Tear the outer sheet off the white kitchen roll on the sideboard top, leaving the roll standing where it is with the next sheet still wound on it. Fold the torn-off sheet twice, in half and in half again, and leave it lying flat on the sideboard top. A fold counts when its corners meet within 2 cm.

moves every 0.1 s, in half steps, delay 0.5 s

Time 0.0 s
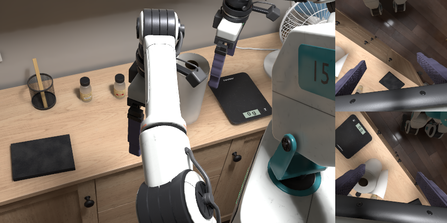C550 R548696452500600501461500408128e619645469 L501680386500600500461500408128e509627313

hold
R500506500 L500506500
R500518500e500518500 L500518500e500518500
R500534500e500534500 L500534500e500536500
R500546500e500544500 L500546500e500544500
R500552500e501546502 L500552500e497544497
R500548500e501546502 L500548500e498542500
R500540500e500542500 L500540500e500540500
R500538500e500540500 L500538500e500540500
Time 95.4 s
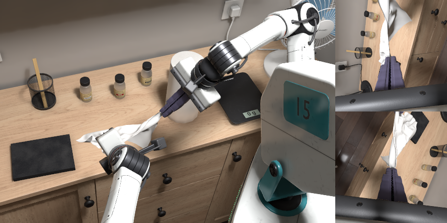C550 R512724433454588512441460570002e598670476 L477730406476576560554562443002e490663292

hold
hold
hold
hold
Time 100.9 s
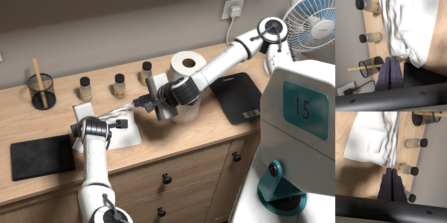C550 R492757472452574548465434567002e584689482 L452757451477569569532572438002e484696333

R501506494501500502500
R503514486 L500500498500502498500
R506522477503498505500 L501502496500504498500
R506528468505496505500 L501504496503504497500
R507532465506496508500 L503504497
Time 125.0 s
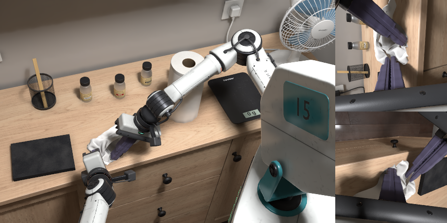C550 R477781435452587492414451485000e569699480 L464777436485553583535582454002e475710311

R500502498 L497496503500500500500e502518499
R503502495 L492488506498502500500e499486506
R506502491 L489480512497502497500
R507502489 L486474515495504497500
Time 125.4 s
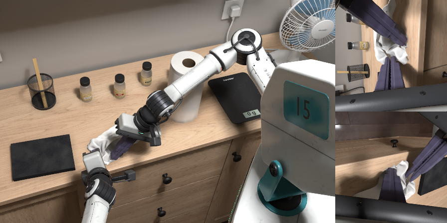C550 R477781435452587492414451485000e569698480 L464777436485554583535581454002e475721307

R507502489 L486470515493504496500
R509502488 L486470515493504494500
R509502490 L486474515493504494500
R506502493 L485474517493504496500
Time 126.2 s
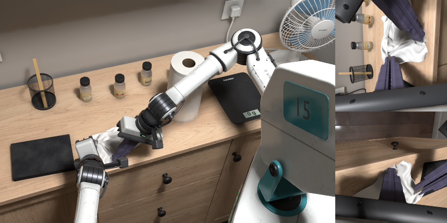C550 R479781432452587492414451485000e569698480 L460769440490559580536577448002e475712314

L489480520492502498500
L489478520494502499500
L487480519495502497500
L487480519495502497500
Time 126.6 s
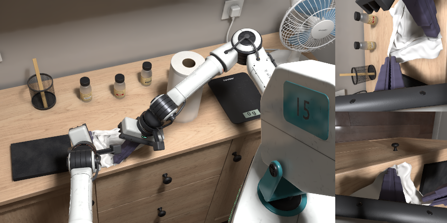C550 R479781432452587492414451485000e569698480 L457764444494563577537573443002e477711320

L490484516494502499500
L493488513
hold
hold
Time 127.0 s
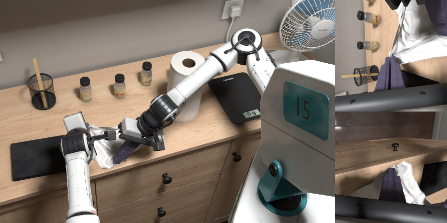C550 R479781432452587492414451485000e569698480 L454759448496567574537570438002e480710328

hold
hold
hold
hold
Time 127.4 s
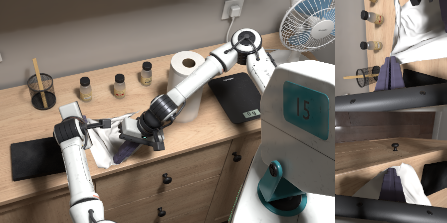C550 R479781432452587492414451485000e569698480 L453756451498570572537567436002e482709334

hold
hold
L500504500500498502500
L502510499500494502500
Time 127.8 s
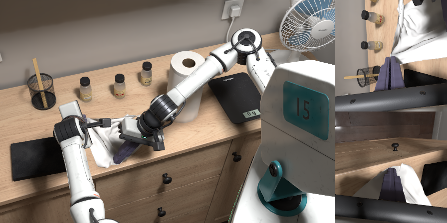C550 R479781432452587492414451485000e569698480 L453756451498570572537567436002e482709333

L502514499499492504500
L502514499499492504500
R502494500 L504508501
R506486501
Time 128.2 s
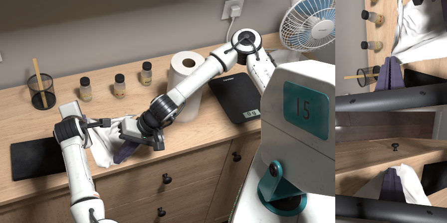C550 R479781432452587492414451485000e569698480 L453756451498570572537567436002e482709333

R513472505498506500500
R524462510498516501534
R536456521494530500500
R547458533492542500500
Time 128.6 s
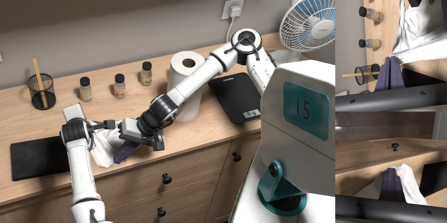C550 R479781432452587492414451485000e569698480 L453759451492570571539568438002e481708332

R552456538489548501500
R552454540489550501500e555488510
R544454546490552499500e546486505
R534452552490552499500e540488504
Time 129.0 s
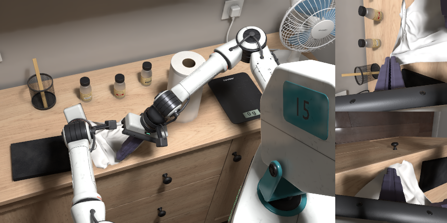C550 R482775433451587493413451490000e573696481 L453759451492570571539568438002e481708332

R529450557490554499500 L498500500
R525450558492552500500
R519460546494542500500
R514472533494530500500
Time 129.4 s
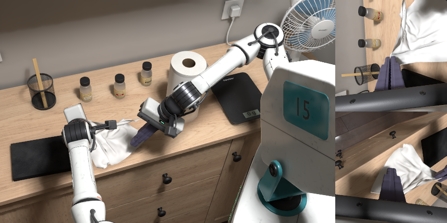C550 R493765440450586504417450524000e585695484 L453759451492570571539568438002e481708332

R508484518498516500500
R503496505500506500500
hold
hold
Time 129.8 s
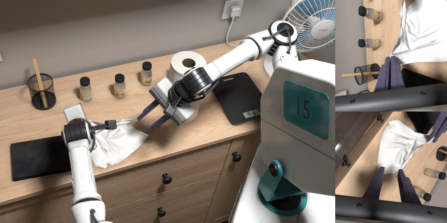C550 R501753454454587518436454561034e594692484 L453759451492570571539568438002e481708332

R495512505503500503500
R489524510505500505497
R486532515506500508500
R482536516510502511500
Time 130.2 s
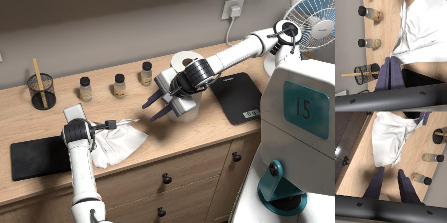C550 R502751457456587521443455569034e595692484 L453759451492570571539568438002e481708332

R482540516510502511500
R482540516510500511500
R482536516506500508500e490506499
R482530512503500505500e488504499
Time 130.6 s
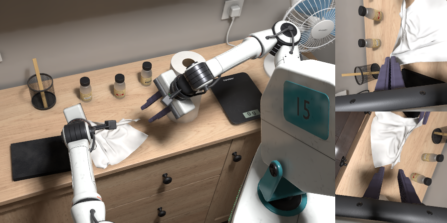C550 R501753458454586522444452568034e594693485 L453759451492570571539568438002e481708332

R483526510
R485526509
R485520509
R488516507
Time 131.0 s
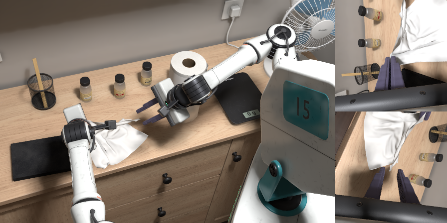C550 R497763462447580529449443564031e592697485 L453759451492570571539568438002e481708332

hold
hold
hold
hold
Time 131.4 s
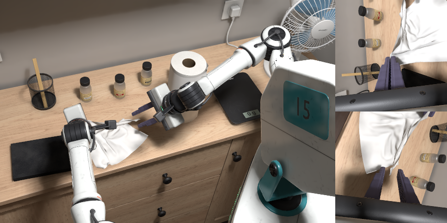C550 R493768464446579530450442564031e589698485 L453759451492570571539568438002e481708332

R500500500502500500481
hold
hold
R500500502
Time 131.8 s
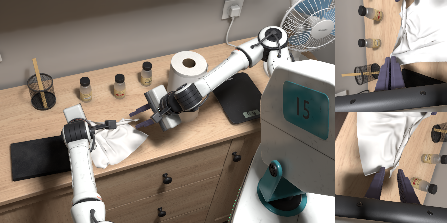C550 R492770465446579530450442564031e589699485 L453759451492570571539568438002e481708332

hold
hold
R500500500500502500488
hold
R500500500498500500500
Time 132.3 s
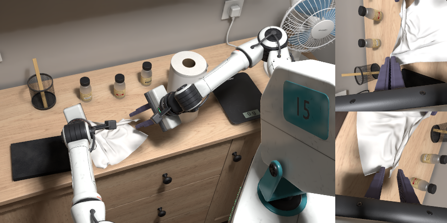C550 R492770465446579530450441563014e589699485 L453759451492570571539568438002e481708332

R499494504497498497500
R496486507494498492500
R493478511489496487500
R490474514487496484500 L500500500500500500514
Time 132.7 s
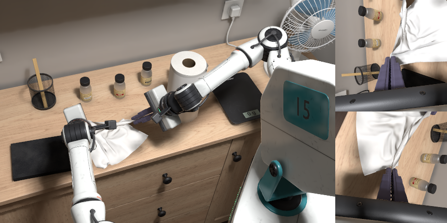C550 R492770465446579531450441564002e588699485 L453759451492570571539568438002e481708332

R490470516486496482500
R490468516486494482500 L500500498
R488468515486494482500 L502494492
R490470516486496482500 L502486484500500500503
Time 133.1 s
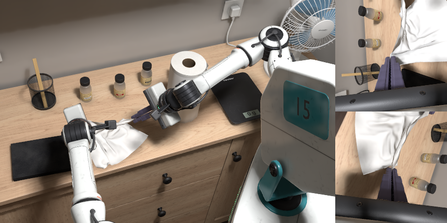C550 R491768466449582527447446565002e589697485 L453759451492570571539568438002e481708332

R491474510487496486500 L502478476
R494482507492498490500e483488494 L507476471499502504512
R497492505497498495500e489490495 L519484472493510519500
R500498502e497492497 L531500477485516533512
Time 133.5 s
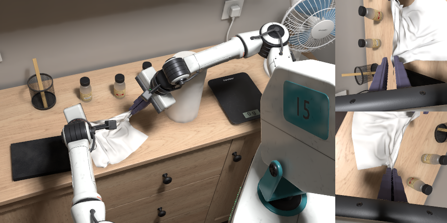C550 R489762469458589517439459568002e587694484 L453759451492570571539568438016e481708331

Re500500500 L540512481482520545500
L546520483480524553515
R500500500 L546522483478526554500
L544522489476526554517
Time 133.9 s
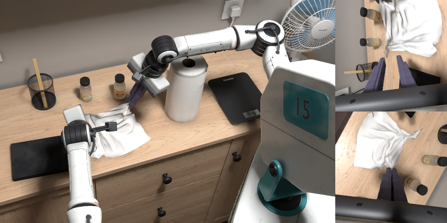C550 R487756472468595508433472569002e582691482 L454754445490570571536569437031e479702324

L542524496477526556500
L540526504477524556517
L539526508478524554500
L540524512478526554518e544484563
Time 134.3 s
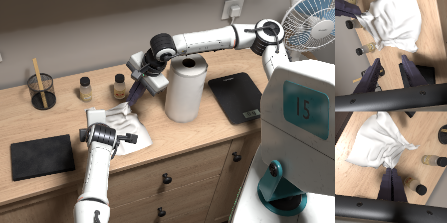C550 R487756472468595508433472569002e582691482 L463757441476573564500566425058e481691325

L538526512480526555500e540504562
L538524514480524553500e526532552
L532520510483518543500e513542536
L523514508488514532500e508536525
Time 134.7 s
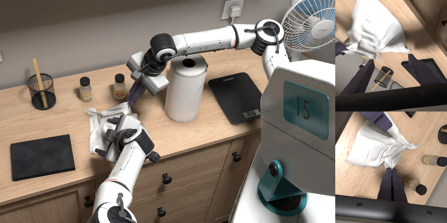C550 R487756472468595508433472569002e582691482 L471762440459570559465548419093e486686332

L511506505494508517500e501524511
L504502501e501508504
hold
hold
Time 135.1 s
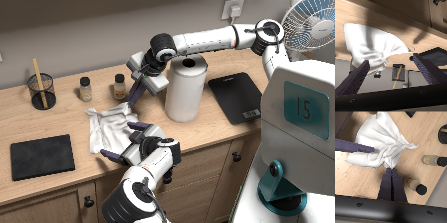C550 R487757472468595508433472569002e582691482 L481768443443557558434510425111e494690346

R501508502499506498500
R503516503497514497500 L500500502500500500496
R505526505495520497500 L497502505502506500500
R506530508493524494500 L495506511502514500493
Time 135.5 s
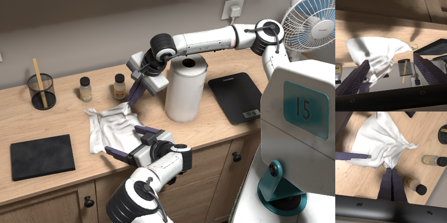C550 R487756472468595508433472569002e582691482 L483769444439553559430500428111e495693348

R505526505493520494500 L492508516502522500500
R503520503495516497500 L492510523502528500497
R503512503 L492510525501530502500
L492510523501530502500
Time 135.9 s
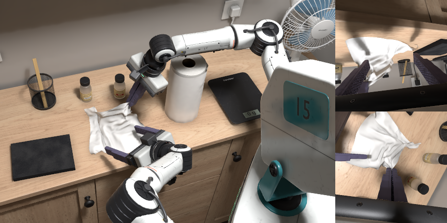C550 R488759472470595508438474574002e581692482 L483769444440553559430500429109e494693348

R500500500 L494508517502524500500
L495504511502516500500e483518479
L499504506502510500500
hold
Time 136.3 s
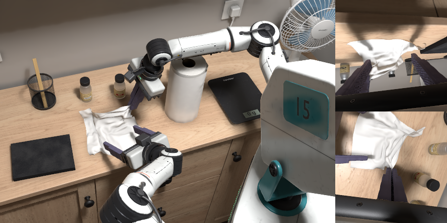C550 R489764473474596508447479582002e580693482 L481770448449552568420500440101e491694344

hold
hold
L494500509500496500500
L488502515500492500500
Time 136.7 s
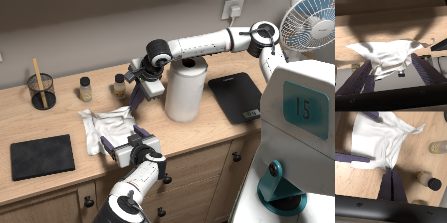C550 R489764474474596508448479583002e580693482 L480772452461551577411500455101e487697340

L484504521500488500500
L482504522500488500500e514520526
L484508521500490500500e508526517
L488512515500494500500e505526512
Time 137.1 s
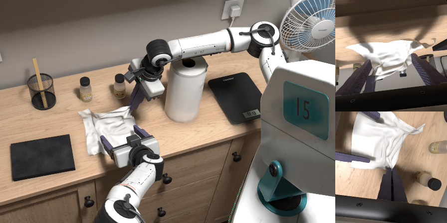C550 R489764474474596508448479583002e580693482 L480772452462550578410500456101e487698340

L493514513e504524509
L493516511
L494514509
L496516507
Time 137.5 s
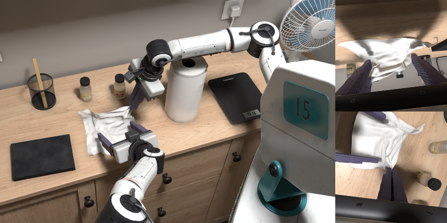C550 R489764474474596508448479583002e580693482 L476773457456550574414500449101e490702344

L496514507
L496512507
hold
hold
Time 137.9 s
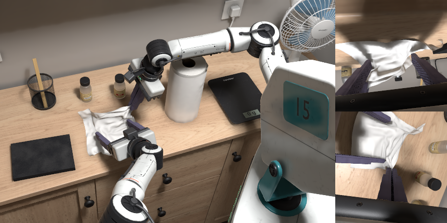C550 R489764474474596508448479583002e580693482 L474777460455550574415500447101e491706346

R503496495
R507492489502502500500 L498500500
R510488486504502499500
R512488485
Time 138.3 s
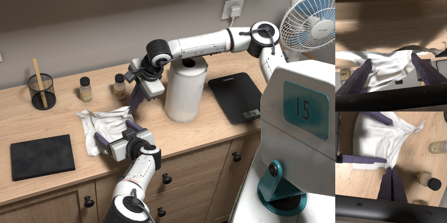C550 R489764474474596508448479583002e580693482 L473779461455550574415500448101e491708347

R512488485502500499500
R512486485504500501500
R513486483504500499500
R513486483502500499500
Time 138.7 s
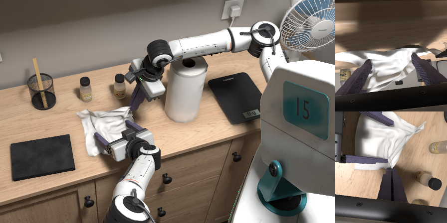C550 R490763472474596509449478583002e580692482 L473779461455550574415500448101e491708347

R508488484502500499500e501484496
R507490487502502500500
hold
R502498499500500500500
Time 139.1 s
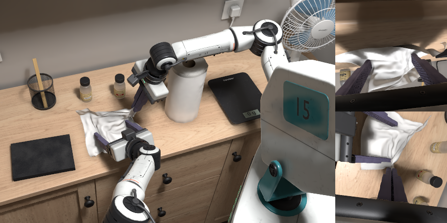C550 R493760469474596512449476582002e582691482 L473779461455550574415500448101e491708347

hold
hold
hold
hold
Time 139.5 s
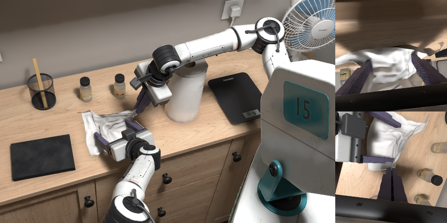C550 R495758465475596514449474582002e582689482 L473779461455550574415500448101e491708347

hold
R500506502495500497500 L500502500
R497512503491500494512
R497510503
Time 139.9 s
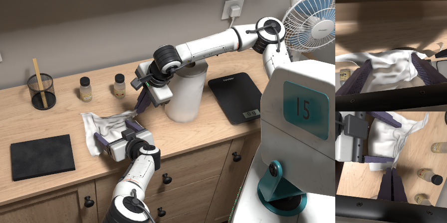C550 R495758465475596514449474582002e582689482 L473779461455550574415500448101e491708347

R500504502498500500500 L500502500
hold
hold
hold
R498502500
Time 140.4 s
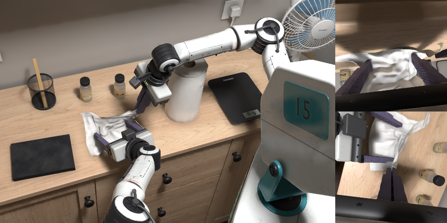C550 R494759466477597511448479583002e581689482 L473779461455550574415500448101e491708347

R494508500499500496500
R490514499498502493500
R482516498498502491500
R476514496498500491500
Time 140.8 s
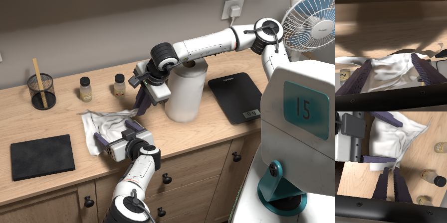C550 R494760466477597510448479583014e581690482 L473780461455550574415500448101e491709347

R471512493500500492500
R469508490500502492500
R470508488
R469506490501500496500
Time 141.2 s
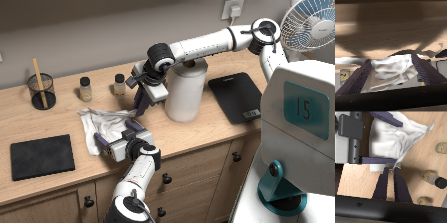C550 R493762466481598509448482584014e576690481 L473780461455550574415500448101e491709347

R468504490501500494500
R466504487503500497500
R468504488503500497500
R469502490503502497500
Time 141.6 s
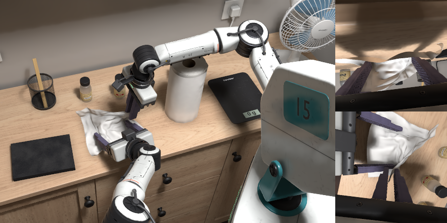C550 R486764464487599509448486584014e566690477 L473780461455550574415500448101e491709347

R473502491
R479502493502500499500
R488502497
hold
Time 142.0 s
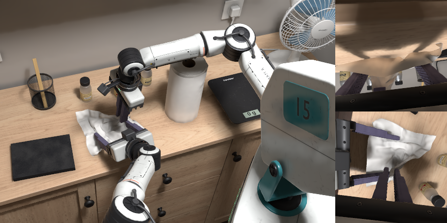C550 R480765462490599510447487584014e559690473 L473780461455550574415500448100e491709347

hold
R500500500500500502493
R500500500500500500493
R500500502500500500493
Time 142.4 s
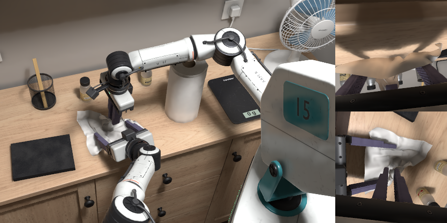C550 R474765460493599512448486584014e552690468 L473780461455550574415500448101e491709347

hold
R500500500500500500495
hold
hold
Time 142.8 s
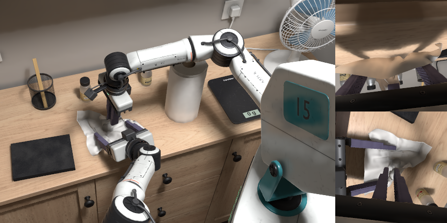C550 R474766460493599512448486584014e552690468 L473780461455550574415500448101e491709347

hold
hold
R500494498
R502488499502500500500
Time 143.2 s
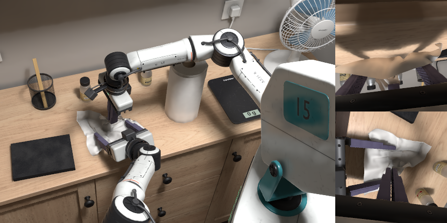C550 R474765460493599512448486584003e552690468 L473780461455550574415500448101e491709347

R503484497503500503500
R503482495
R503480495502500500500
R501484496502500500500
R499490496
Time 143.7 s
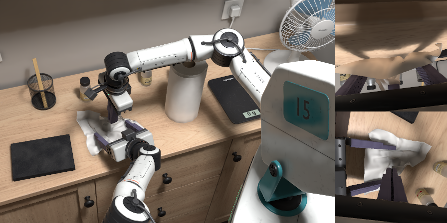C550 R474765460493599512448486584002e552690468 L473780461455550574415500448101e491709347

hold
hold
hold
hold
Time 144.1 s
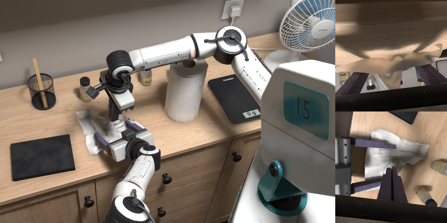C550 R475761459492599514448483584002e553688468 L473779461455550574415500447100e491709347

hold
L504504501498500501500
R500496500500500502500
R506496501
R513494505501500504500
R520494509500500506500
R528496513500498508500
